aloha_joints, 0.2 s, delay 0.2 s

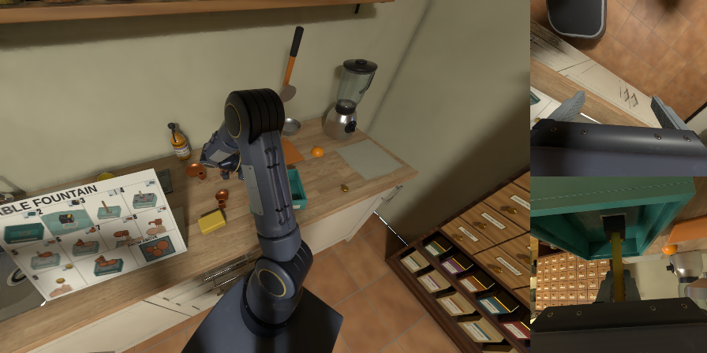R joints 0 28 -20 105 -56 92 148, 289 -463 123, -64 -59 -49, 67 -74 1, 15. L joints 16 6 0 89 -20 80 -14, 392 398 213, 0 0 -100, 0 100 0, 110. Torso joints 537. Base. Head -54 48. Camera 19 -63 639, 39 -54 -74, -81 -59 0
[0.283, 0.098, 0.001, 1.555, -0.341, 1.399, -0.238, 1.00, -0.002, 0.481, -0.353, 1.830, -0.980, 1.600, 2.589, 0.14, 0.537, 0.000, 0.000, 0.000, -0.942, 0.837]

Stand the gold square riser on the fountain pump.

[0.283, 0.098, 0.001, 1.554, -0.341, 1.399, -0.239, 1.00, -0.003, 0.482, -0.353, 1.832, -0.979, 1.599, 2.590, 0.54, 0.537, 0.000, 0.000, 0.001, -0.942, 0.837]
